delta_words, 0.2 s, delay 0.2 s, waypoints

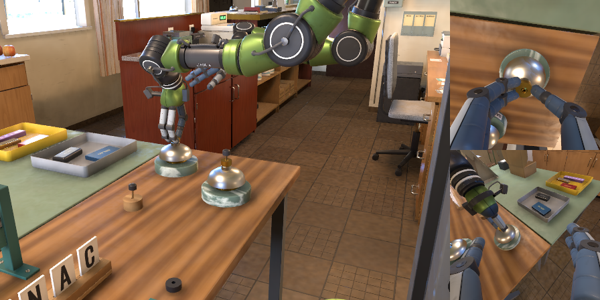R -71 251 1253, -73 54 -41, -45 7 89, 126, tips 0 -75 146, 12 74 147, -12 74 147. L -135 368 1104, -1 100 0, 38 1 93, 16, tips 0 18 144, 12 -15 145, -12 -16 145. Camera 465, 0 35 94, 100 0 0

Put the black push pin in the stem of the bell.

R right 0 L right 0 ccw 11 open 8t500504500i500496500m500496500
